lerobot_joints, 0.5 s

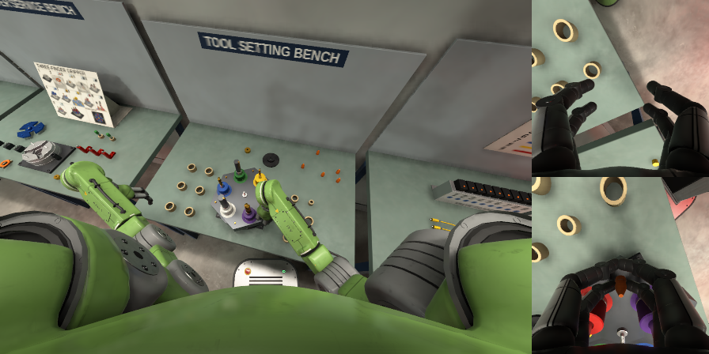R joints -36 -27 45 83 135 126 36, 338 -10 94, 0 0 -100, -71 70 0, 0, tips 18 -7 143, 18 3 141, -18 14 145, -18 -14 145. L joints 50 -8 60 51 47 -130 -49, 360 535 161, 0 0 -100, -71 71 0, 71, tips 18 43 146, 18 -43 147, -18 -43 147, -18 43 147. Torso joints 833. Base. Head 0 60. Camera 98 1 863, 50 0 -87, 0 -100 0
{"right_j1.pos": -35.9, "right_j2.pos": -27.0, "right_j3.pos": 45.4, "right_j4.pos": 82.8, "right_j5.pos": 135.3, "right_j6.pos": 126.4, "right_j7.pos": 35.9, "right_grip.pos": 0, "right_thumb_x.pos": 18.1, "right_thumb_y.pos": -6.9, "right_thumb_z.pos": 142.6, "right_index_x.pos": 18.4, "right_index_y.pos": 3.2, "right_index_z.pos": 141.2, "right_middle_x.pos": -18.4, "right_middle_y.pos": 13.9, "right_middle_z.pos": 144.9, "right_ring_x.pos": -18.4, "right_ring_y.pos": -13.6, "right_ring_z.pos": 144.8, "left_j1.pos": 50.5, "left_j2.pos": -7.9, "left_j3.pos": 60.1, "left_j4.pos": 50.9, "left_j5.pos": 46.9, "left_j6.pos": -129.6, "left_j7.pos": -48.8, "left_grip.pos": 56, "left_thumb_x.pos": 18.5, "left_thumb_y.pos": 43.3, "left_thumb_z.pos": 146.2, "left_index_x.pos": 18.4, "left_index_y.pos": -43.5, "left_index_z.pos": 146.9, "left_middle_x.pos": -18.4, "left_middle_y.pos": -43.3, "left_middle_z.pos": 146.6, "left_ring_x.pos": -18.4, "left_ring_y.pos": 43.2, "left_ring_z.pos": 146.7, "t1.pos": 833.5, "forward.pos": 0.0, "left.pos": 0.0, "turn_left.pos": 0.0, "pan.pos": -0.1, "tilt.pos": 60.0}

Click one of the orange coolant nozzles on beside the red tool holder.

{"right_j1.pos": -35.5, "right_j2.pos": -28.1, "right_j3.pos": 48.2, "right_j4.pos": 83.5, "right_j5.pos": 133.1, "right_j6.pos": 129.8, "right_j7.pos": 33.3, "right_grip.pos": 32, "right_thumb_x.pos": 18.1, "right_thumb_y.pos": -30.2, "right_thumb_z.pos": 146.9, "right_index_x.pos": 18.4, "right_index_y.pos": 29.8, "right_index_z.pos": 147.3, "right_middle_x.pos": -18.4, "right_middle_y.pos": 30.5, "right_middle_z.pos": 147.0, "right_ring_x.pos": -18.4, "right_ring_y.pos": -30.8, "right_ring_z.pos": 146.9, "left_j1.pos": 50.5, "left_j2.pos": -7.9, "left_j3.pos": 60.0, "left_j4.pos": 51.0, "left_j5.pos": 46.8, "left_j6.pos": -129.5, "left_j7.pos": -48.9, "left_grip.pos": 56, "left_thumb_x.pos": 18.4, "left_thumb_y.pos": 43.4, "left_thumb_z.pos": 146.2, "left_index_x.pos": 18.4, "left_index_y.pos": -43.4, "left_index_z.pos": 147.0, "left_middle_x.pos": -18.4, "left_middle_y.pos": -43.6, "left_middle_z.pos": 146.6, "left_ring_x.pos": -18.4, "left_ring_y.pos": 42.9, "left_ring_z.pos": 146.9, "t1.pos": 833.8, "forward.pos": 0.0, "left.pos": 0.1, "turn_left.pos": 0.0, "pan.pos": 0.0, "tilt.pos": 60.0}
